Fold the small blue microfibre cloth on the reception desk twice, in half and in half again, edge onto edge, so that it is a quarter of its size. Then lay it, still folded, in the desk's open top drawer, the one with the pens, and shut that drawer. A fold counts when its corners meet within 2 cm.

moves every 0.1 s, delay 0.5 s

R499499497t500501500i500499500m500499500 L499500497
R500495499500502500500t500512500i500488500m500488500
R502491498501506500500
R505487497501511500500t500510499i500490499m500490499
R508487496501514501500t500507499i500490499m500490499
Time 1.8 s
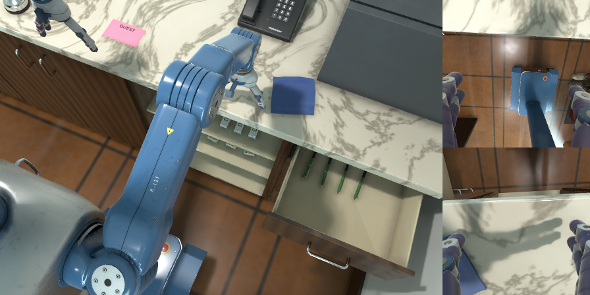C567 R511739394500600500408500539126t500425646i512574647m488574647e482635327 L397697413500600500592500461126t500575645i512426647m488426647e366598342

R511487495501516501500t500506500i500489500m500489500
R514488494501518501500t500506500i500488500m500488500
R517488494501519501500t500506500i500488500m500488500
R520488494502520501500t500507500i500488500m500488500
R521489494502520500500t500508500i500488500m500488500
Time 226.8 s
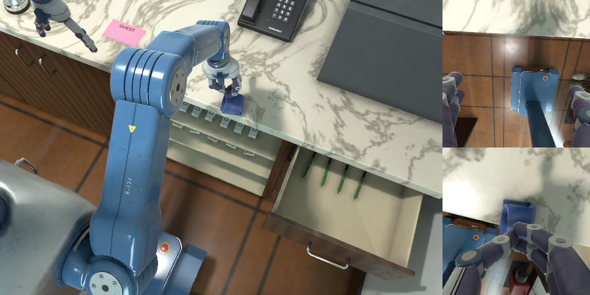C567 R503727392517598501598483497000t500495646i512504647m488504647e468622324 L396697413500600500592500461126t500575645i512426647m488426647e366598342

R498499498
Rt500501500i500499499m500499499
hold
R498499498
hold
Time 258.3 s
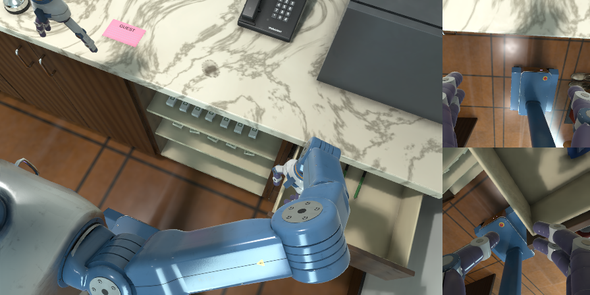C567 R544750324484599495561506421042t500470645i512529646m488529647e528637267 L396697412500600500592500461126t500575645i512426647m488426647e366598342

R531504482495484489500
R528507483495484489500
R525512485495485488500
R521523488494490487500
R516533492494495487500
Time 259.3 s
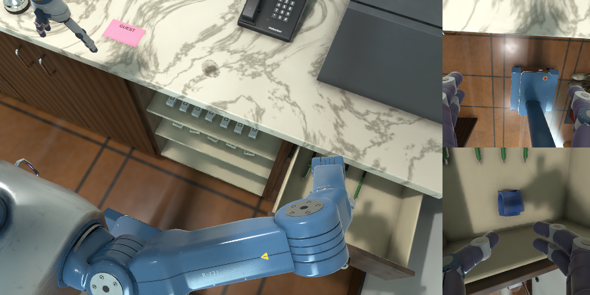C567 R578760314531594486586466461042t500470645i512529646m488529647e530643270 L396697412500600500592500461126t500575645i512426647m488426647e366598342

R497524497
R497518495
R498515495
R498513495
R498511495
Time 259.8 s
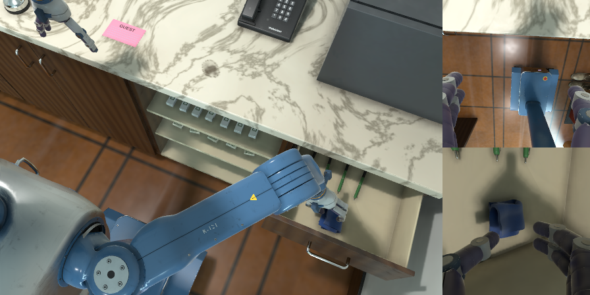C567 R582783317548585479578447467042t500470645i512529646m488529647e524659296 L396697413500600500592500461126t500575645i512426647m488426647e366598342

R497506495
hold
hold
hold
R500496493
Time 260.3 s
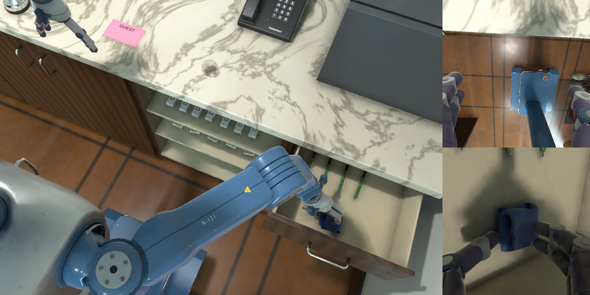C567 R582792317548585479578447467042t500470645i512529646m488529647e522670302 L396697412500600500592500461126t500575645i512426647m488426647e366598342

R503496491
R504496491
R504496491
R504496491
R503496491
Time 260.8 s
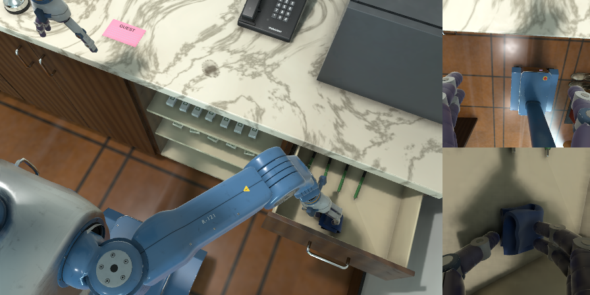C567 R582794317548585479578447466042t500470645i512529646m488529647e521672303 L396697412500600500592500461126t500575645i512426647m488426647e366598342

hold
R498497494
hold
hold
R495496496
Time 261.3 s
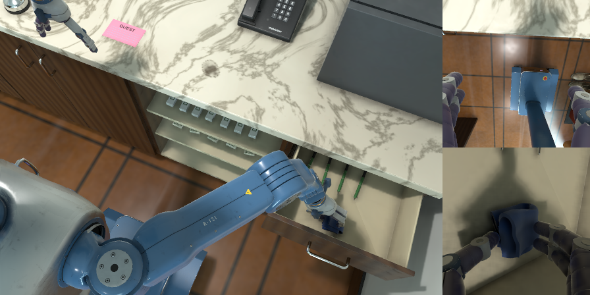C567 R585794315548585479578447466042t500470645i512529646m488529647e522673301 L396697412500600500592500461126t500575645i512426647m488426647e366598342

R492495497
R491491498
R491487498500500499500
R492484497
R493484496
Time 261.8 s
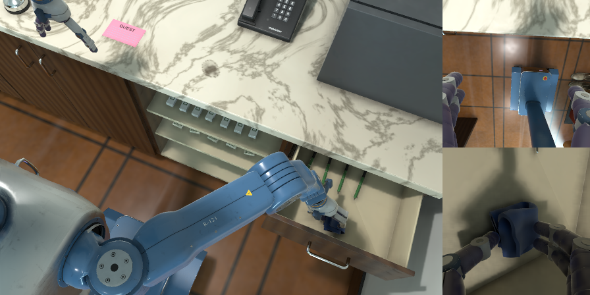C567 R586794314548585479578447466042t500470645i512529646m488529647e522673301 L396697413500600500592500461126t500575645i512426647m488426647e366598342

R495489496
R497494495
hold
hold
hold
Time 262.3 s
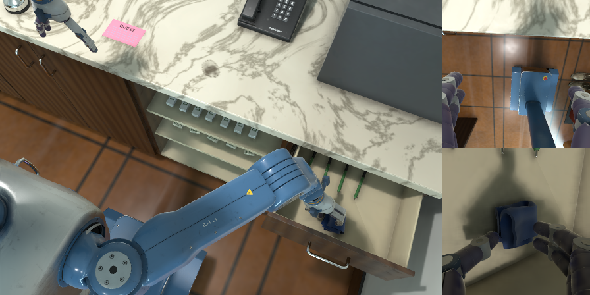C567 R583790316549585480578447467042t500470645i512529646m488529647e523669301 L396697413500600500592500461126t500575645i512426647m488426647e366598342

R499499493502499506500
R501500492504497512500
R504501492506496515500
R504501493506496515500
R504503494506496513500
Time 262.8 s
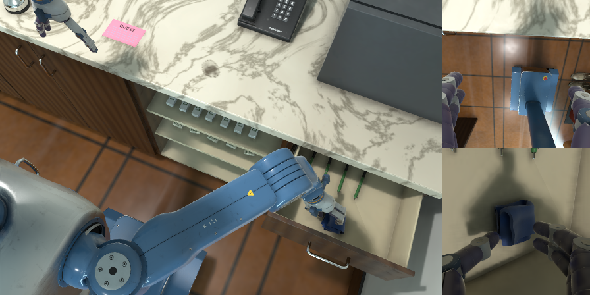C567 R583789316549585480578447466042t500470645i512529646m488529647e523666300 L396697413500600500592500461126t500575645i512426647m488426647e366598342

R502504496505496511500
R499505496503497507500
R498506497
R497507497
R497506496
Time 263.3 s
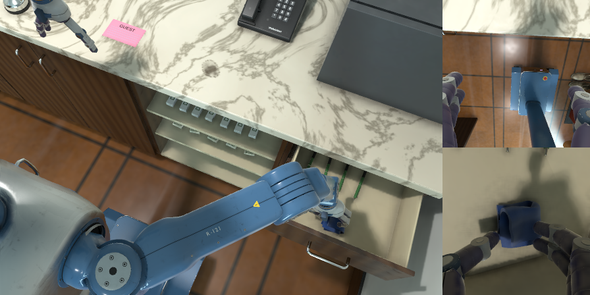C567 R585791314530595489589468467042t500470645i512529646m488529647e526668294 L397697412500600500592500461126t500575645i512426647m488426647e366598342

R498503496
hold
hold
hold
Rt500505500i500495500m500495500
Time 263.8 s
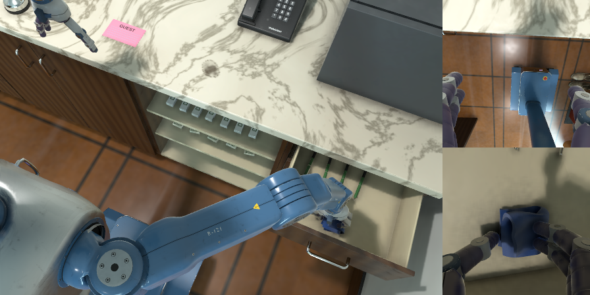C567 R586796315522597493593477470042t500470645i512529646m488529647e526674293 L396697412500600500592500461126t500575645i512426647m488426647e366598342

hold
Rm500495500
Rt500505500i500495500m500495500
Ri500495500m500495500
Rt500505500i500495500m500495500
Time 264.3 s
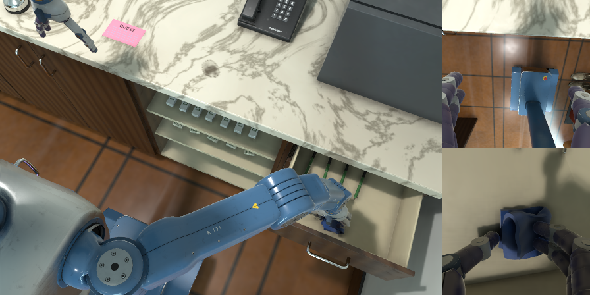C567 R586797315522597493593477470041t500470645i512529646m488529647e526676293 L396697412500600500592500461126t500575645i512426647m488426647e366598342

Rt500505500i500495500m500495500
Rt500505500i500495500m500494500
Rt500505500i500495500m500494500
Rt500505500i500494500m500494500
Rt500505500i500494499m500493499
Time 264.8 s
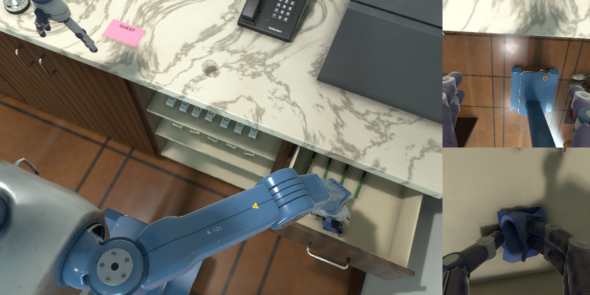C567 R586797315522597493592477470028t500478645i512523647m488523647e526676293 L396697412500600500592500461126t500575645i512426647m488426647e366598342

Rt500505500i500493499m500493499
Rt500506499m500493499
Rt500506499i500494499m500493499
Rt500502499i500494499m500498499
Rt500502499i500498499m500497499
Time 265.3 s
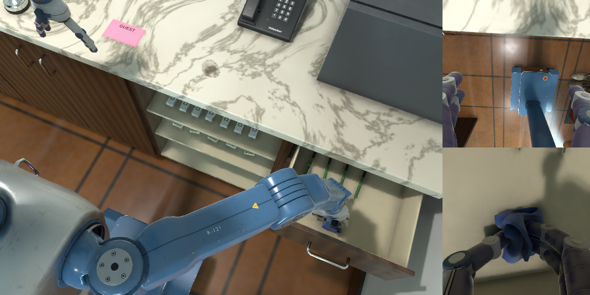C567 R586797315522597493592477470018t500484646i512519647m488519648e526676293 L396697412500600500592500461126t500575645i512426647m488426647e366598342

Rt500506498i500495499m500494498
Rt500510496i500493497m500491497
Rt500511496i500491497m500490497
hold
R499497495499501497500
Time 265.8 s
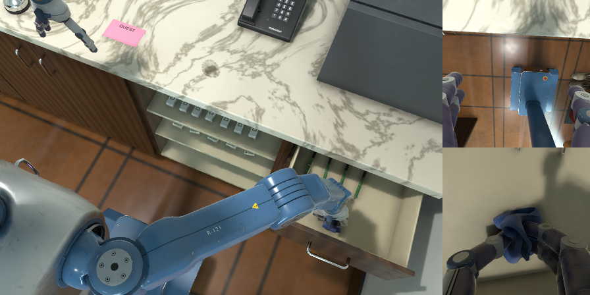C567 R586797315522597493592477470013t500486646i512516647m488517648e526675293 L396697412500600500592500461126t500575645i512426647m488426647e366598342

R500495493497501491500
R502494493495500487500
R502493493494500485500
R502492493494501485500
R502492493494501484500
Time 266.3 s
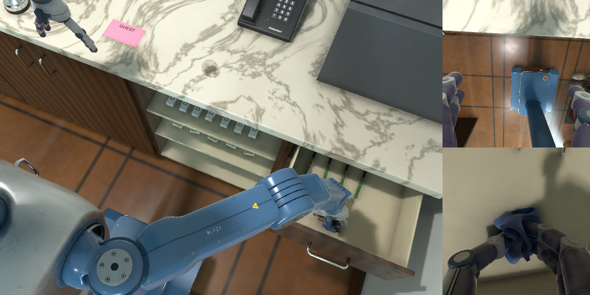C567 R586797315522597493592477470010t500489645i512515647m488515647e526675293 L396697412500600500592500461126t500575645i512426647m488426647e366598342

R502493494495500484500m500491497
R503493494495500485500
R501493494497500488500
R499495494
hold
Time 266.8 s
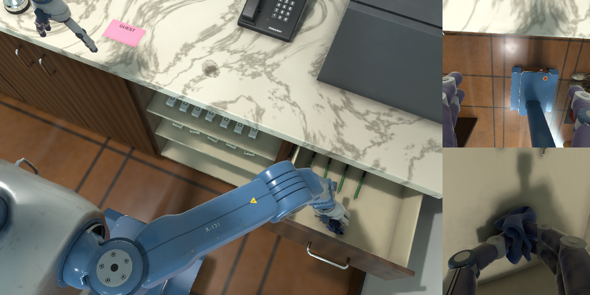C567 R589795313543589486585455472009t500489645i512515647m488515647e525673296 L396697413500600500592500461126t500575645i512426647m488426647e366598342

R497497495499500499500
hold
hold
R502497494499500498500
R506497492499500496500
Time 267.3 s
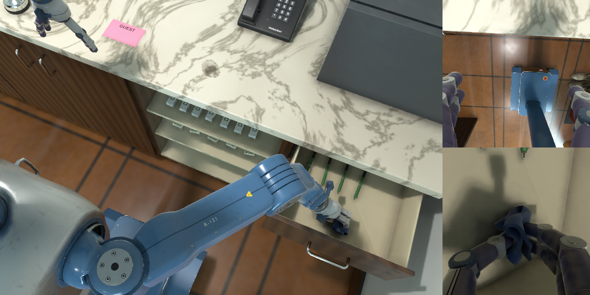C567 R591793313558579481575439475008t500490645i512515647m488515647e522675300 L396697413500600500592500461126t500575645i512426647m488426647e366598342

R508497491499500495500
R508497491498500494500
R509496491498500494500
R508496491498500494500
R508497491498500494500
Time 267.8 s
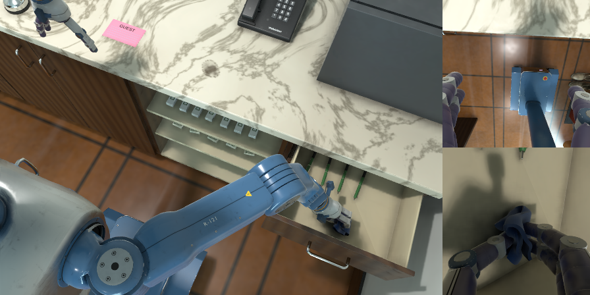C567 R593794313560578480574437476008t500490645i512515647m488515647e522676300 L396697413500600500592500461126t500575645i512426647m488426647e366598342

R508497491498500495500
R508496491499500495500
R507496491499500495500
R503496493499500496500
hold
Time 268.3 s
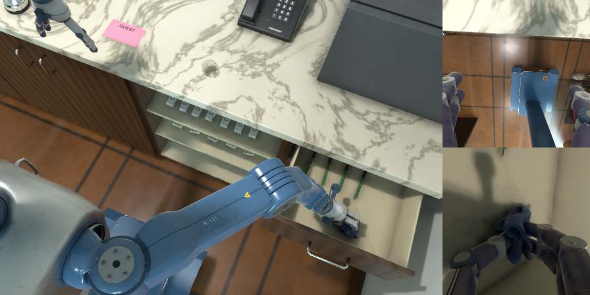C567 R599794310566572478568430478008t500490645i512515647m488515647e521681300 L396697413500600500592500461126t500575645i512426647m488426647e366598342

hold
hold
R491490497501500503500
R486485498502500507500
R481484500503500509500
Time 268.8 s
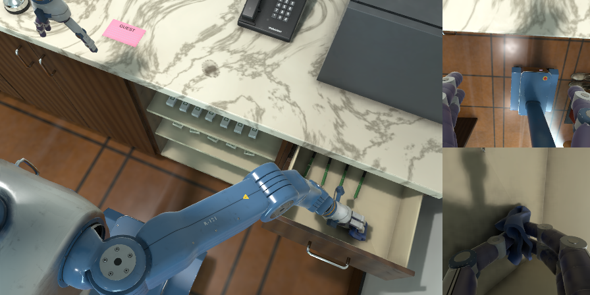C567 R603794309571567477563426479008t500490645i512515647m488515647e520686300 L396697412500600500592500461126t500575645i512426647m488426647e366598342

R478487501503500510500
R475491503504500511500
R475495503504501512500
R474496503504501512500
R474496503504500512500
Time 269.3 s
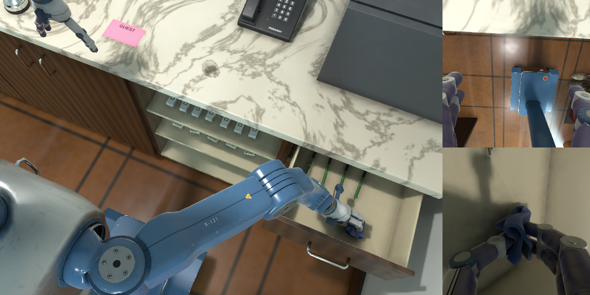C567 R601791310566572478568430478008t500490645i512515647m488515647e522681300 L397697413500600500592500461126t500575645i512426647m488426647e366598342

R474497503504500512500
R474497503503500512500t500509496
R475498503503500512500
R477498502504501513500
R481500502503501513500
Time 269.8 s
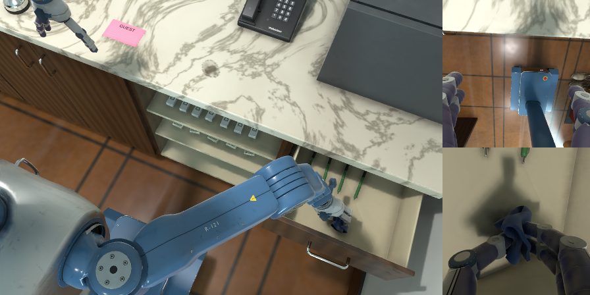C567 R590790314552584483580446473008t500489645i512514647m488514647e524669297 L396697413500600500592500461126t500575645i512426647m488426647e366598342

R484501501503500512500
R486502500502500511500
R488502499502501511500
R490502500502501512500
R490502500503501513500
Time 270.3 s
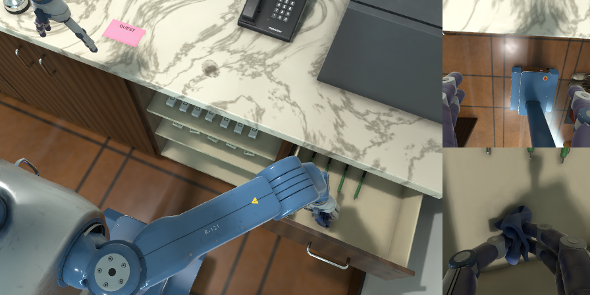C567 R578790318530595490590469470008t500489645i512514646m488514647e525665295 L396697413500600500592500461126t500575645i512426647m488426647e366598342

R490501500503500515500
R490499500503500516500
R490499501503501516500
R491499501503501515500
R493498499503500510500
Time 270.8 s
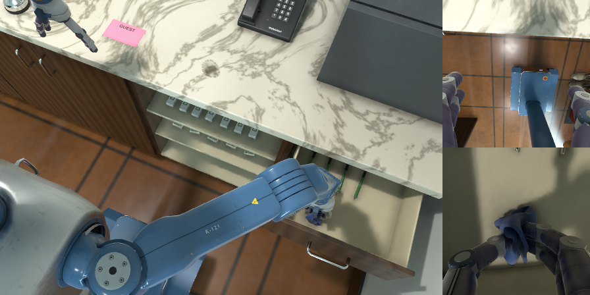C567 R573793320512599493594486469007t500489645i512514646m488513647e525667295 L396697413500600500592500461126t500575645i512426647m488426647e366598342

hold
hold
hold
hold
hold
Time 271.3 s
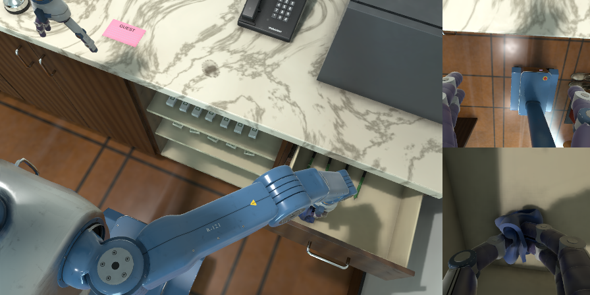C567 R568795323483598499593516468007t500489646i512513646m488513647e525677295 L396697412500600500592500461126t500575645i512426647m488426647e366598342

hold
hold
R496497496499501499500t500507497i500496499m500495498
R495497497499501498500t500498499i500502500m500501499
R495498497499500498500t500489500i500509501m500509500
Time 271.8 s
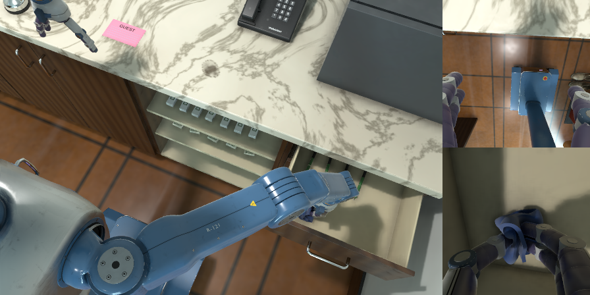C567 R567795323481598500593518469007t500489646i512513646m488513646e525679295 L396697412500600500592500461126t500575645i512426647m488426647e366598342

R496497497499500497500t500487500i500511501m500511501
R496497497499500497500t500488500i500511501m500511501
R496497497499500497500t500494500i500509500m500509500
R496498497t500498500i500507500
R497498497499500497500m500505500
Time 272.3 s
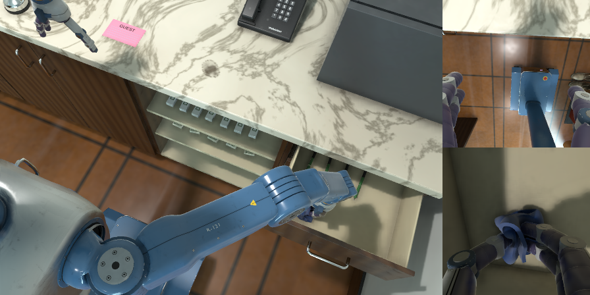C567 R567795323482598499593517468008t500488646i512513646m488513646e525678295 L396697412500600500592500461126t500575645i512426647m488426647e366598342

R496498497
R496497497499501497500t500503499i500499500m500499500
R496495497t500506498i500495499m500495499
R496494498t500509498i500492499m500492499
R495492498t500507498
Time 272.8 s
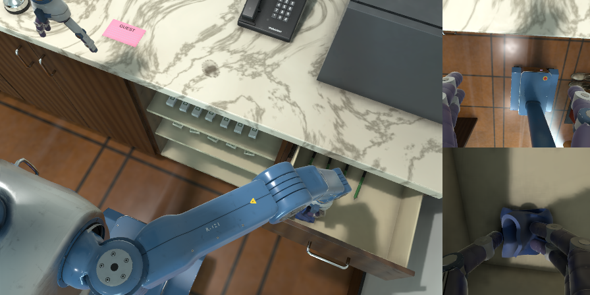C567 R565795324486599498594512469034t500474646i512525646m488526646e525675296 L396697412500600500592500461126t500575645i512426647m488426647e366598342

R494491498t500505499i500495499m500495499
R494489497t500502500i500498500m500498500
R496487497t500500501
R499483496t500498501m500500501
R503479495499500499500t500498501i500500501
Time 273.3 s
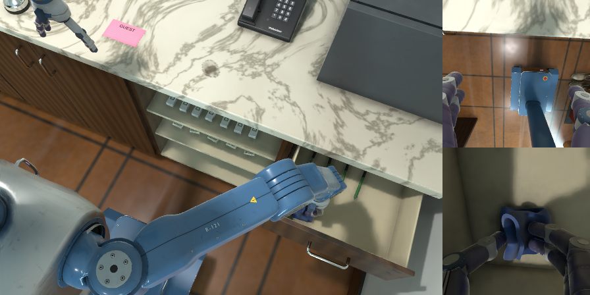C567 R563794324489599497594509468024t500481644i512522645m488522645e525671296 L396697412500600500592500461126t500575645i512426647m488426647e366598342

R508480493496500495500i500501501m500501501
R513483492493500490500t500499501
R516486491491500486500t500493501i500505500m500504500
R518488492490499484500t500493501i500504500m500504500
R516489493491499485500
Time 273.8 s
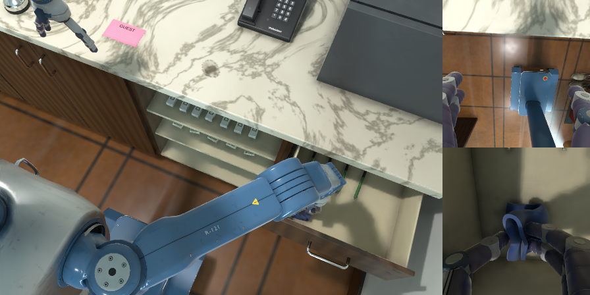C567 R562788325490599497594509468019t500483644i512519645m488519646e526665295 L396697413500600500592500461126t500575645i512426647m488426647e366598342

R513492493492500488500
R507494494495500492500
hold
hold
hold
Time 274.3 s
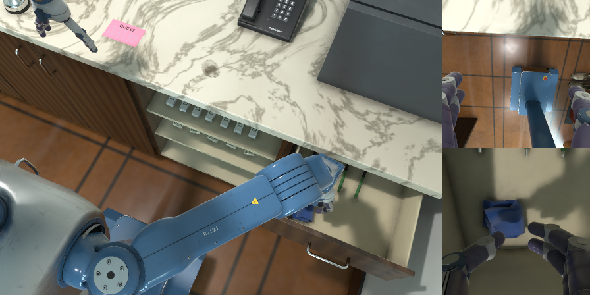C567 R570782323509598485594487470029t500476645i512523646m488523646e525659295 L396697413500600500592500461126t500575645i512426647m488426647e366598342

R492502495502500501500t500502499i500499500m500499500
R485508496505499502500t500506498i500497499m500497499
R482511497507498503500t500501500i500499500m500499500
R481511498508498503500t500503500i500498500m500497500
R480512498508498503500t500499501i500499501m500499501
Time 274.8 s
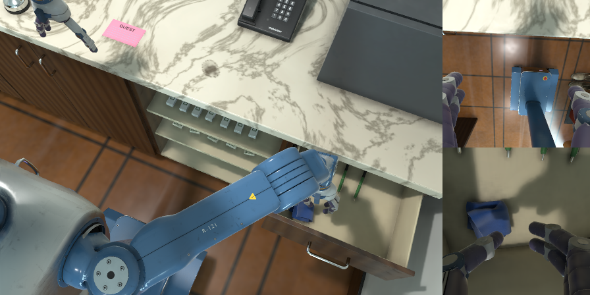C567 R573781322518596480593477471031t500475646i512523646m488524646e524659297 L396697413500600500592500461126t500575645i512426647m488426647e366598342

R482512497508498503500t500502500i500499500m500499500
R486511497505499502500t500499500i500501500
R491509496502500501500t500499500i500500501
R494508497i500500501
R496507497i500499500
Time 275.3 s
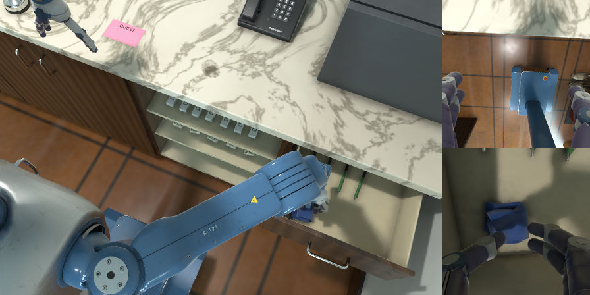C567 R567786323514598489594483471027t500478645i512522646m488522646e525659295 L396697412500600500592500461126t500575645i512426647m488426647e366598342

R497506497
R498505496
R498502496
Rm500500501
hold
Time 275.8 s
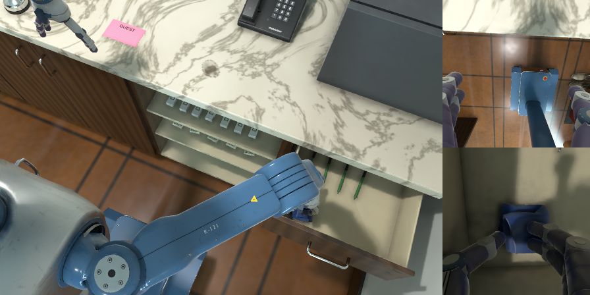C567 R561793324510599497595489472026t500478645i512522647m488521646e525662296 L396697413500600500592500461126t500575645i512426647m488426647e366598342

hold
Rt500504500i500495500m500495500
hold
Ri500495500m500494500
Rt500504501i500495500m500494500
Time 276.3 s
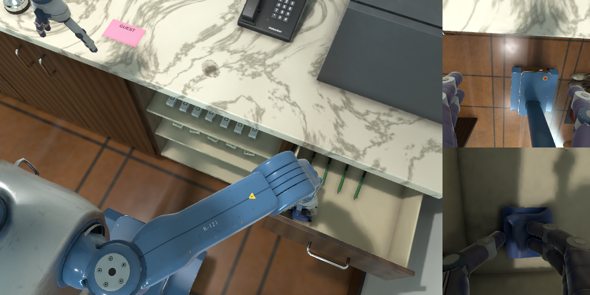C567 R561796324511599497595489472026t500478645i512521647m488521646e524665298 L396697412500600500592500461126t500575645i512426647m488426647e366598342

Ri500495500m500494500
Rt500504500i500495500m500494500
Rt500506500i500494500m500494500
Rt500506500i500494500m500494500
Rt500506499i500494499m500493499
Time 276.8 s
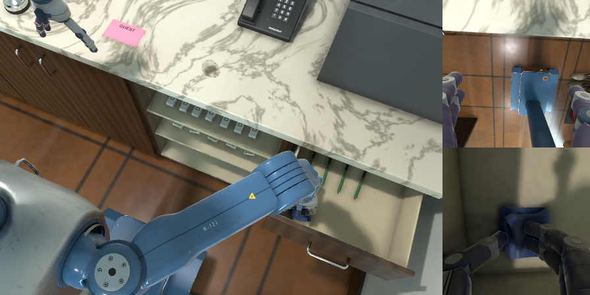C567 R561796324511599497595489472019t500482645i512518647m488517647e524665298 L396697412500600500592500461126t500575645i512426647m488426647e366598342

Rt500506499i500493499m500492499
Rt500507499i500493499m500492499
Rt500502499m500497498
Rt500504499i500497499m500495498
Rt500508497i500494498m500491497
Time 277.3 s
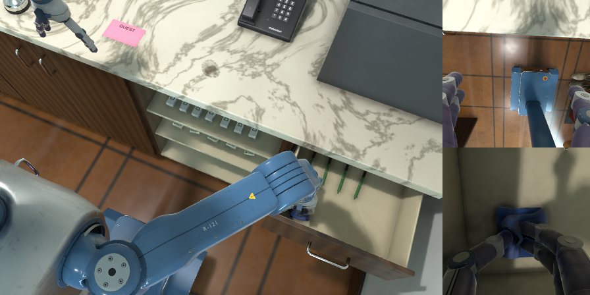C567 R561796324511599498595489472007t500487646i512512647m488511648e524665298 L396697412500600500592500461126t500575645i512426647m488426647e366598342

Rt500512495i500492496m500489496
Rt500512495i500491496m500488496
R499496495i500491496
R500492494
R501488494499501499500
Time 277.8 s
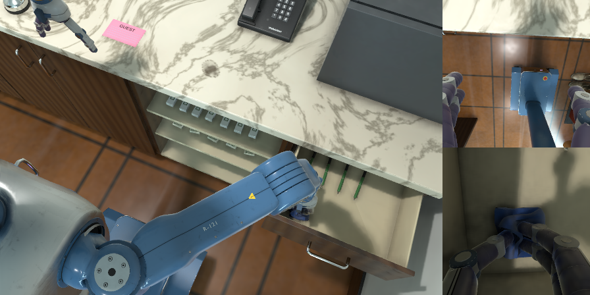C567 R561796324511599498595489472005t500488647i512510648m488510648e524665298 L396697412500600500592500461126t500575645i512426647m488426647e366598342

R503486493499501497500
R505486492498500495500
R507487491498500494500
R507488492497500493500
R506489492497500493500
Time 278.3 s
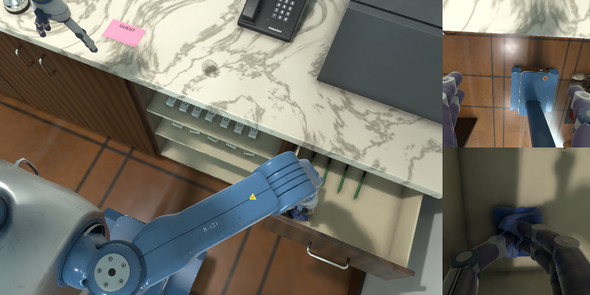C567 R561795324511599498595489472002t500489646i512509647m488508648e524664297 L396697413500600500592500461126t500575645i512426647m488426647e366598342

R504491493498500494500
hold
hold
hold
R503498493500501501500
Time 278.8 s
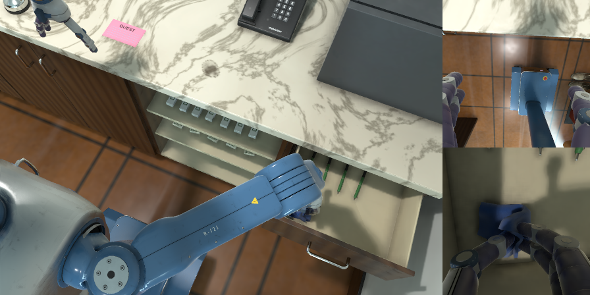C567 R565790322519598495594480473002t500490646i512509647m488508648e525660295 L396697412500600500592500461126t500575645i512426647m488426647e366598342

R509498491501502502500
R513498489501502503500
R514498489501503503500
R514499489501503503500
R513500490501503503500
